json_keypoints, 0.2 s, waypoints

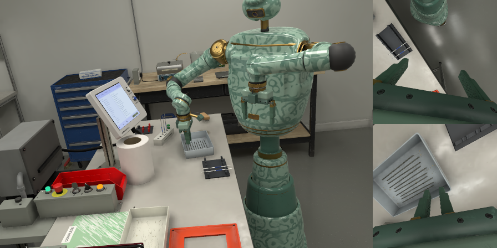R 328 -261 90, -11 -3 -99, 86 50 -11, 19. L 321 134 273, 0 0 -100, 0 100 0, 110. Base. Camera 1387 790 769, -66 -66 -37, -67 73 -11
{"right": {"points": [341.4, -257.2, 209.2, 311.2, -270.8, 92.2, 344.6, -251.2, 87.8]}, "left": {"points": [321.5, 134.0, 392.8, 321.3, 198.9, 272.8, 321.5, 68.9, 272.9]}, "base": [0.0, 0.0, 0.000]}

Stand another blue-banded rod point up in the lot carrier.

{"right": {"points": [368.3, -220.0, 207.2, 328.2, -217.4, 92.4, 360.3, -195.7, 88.3]}, "left": {"points": [321.6, 134.1, 392.7, 321.2, 198.9, 272.6, 321.5, 68.9, 272.8]}, "base": [0.1, 0.0, 0.000]}
